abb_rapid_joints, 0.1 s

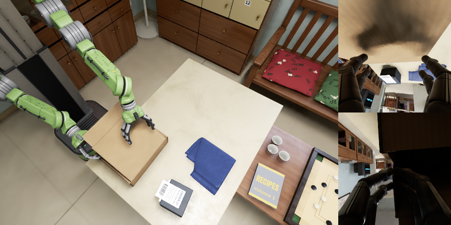R joints -12 4 -3 81 135 20 131, 653 -124 120, 93 0 -37, 1 100 4, 0, tips 18 -8 146, 18 6 146, -18 8 146, -18 -7 146. L joints -8 37 30 15 29 -69 -78, 741 64 164, 38 -20 -90, 23 96 -12, 112, tips 18 64 147, 18 -64 147, -18 -64 147, -18 64 147. Torso joints 826. Base. Camera 1103 -145 995, -33 39 -86, 79 61 -2
T_ROB_R: MoveAbsJ [-12.2,3.5,-2.8,80.6,134.7,20.3,130.9], vmax, fine, tool0;
T_ROB_R: g_MoveTo 0.0;
T_ROB_R: Set_thumb [18.0,-8.1,146.4];
T_ROB_R: Set_index [18.4,5.6,146.2];
T_ROB_R: Set_middle [-18.4,7.6,146.1];
T_ROB_R: Set_ring [-18.4,-6.6,145.9];
T_ROB_L: MoveAbsJ [-8.4,37.4,30.2,15.1,28.7,-69.1,-78.2], vmax, fine, tool0;
T_ROB_L: g_MoveTo 112.0;
T_ROB_L: Set_thumb [18.3,64.0,146.7];
T_ROB_L: Set_index [18.4,-64.0,147.0];
T_ROB_L: Set_middle [-18.4,-63.6,147.1];
T_ROB_L: Set_ring [-18.4,64.3,147.1];
Set_torso [825.7];
Set_base [0.0,0.0,0.0];

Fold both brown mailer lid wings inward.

T_ROB_R: MoveAbsJ [-12.2,3.5,-2.4,79.6,133.7,19.7,132.4], vmax, fine, tool0;
T_ROB_R: g_MoveTo 0.4;
T_ROB_R: Set_thumb [18.1,3.9,140.5];
T_ROB_R: Set_index [19.4,-8.3,139.4];
T_ROB_R: Set_middle [-17.4,-5.7,140.0];
T_ROB_R: Set_ring [-17.4,4.3,141.0];
T_ROB_L: MoveAbsJ [-8.7,38.0,25.9,18.2,28.4,-67.9,-78.4], vmax, fine, tool0;
T_ROB_L: Set_thumb [18.3,63.2,146.5];
T_ROB_L: Set_index [18.4,-64.4,146.9];
T_ROB_L: Set_middle [-18.4,-64.0,147.1];
T_ROB_L: Set_ring [-18.4,64.6,147.0];
Set_torso [828.3];
Set_base [-0.1,0.0,0.0];
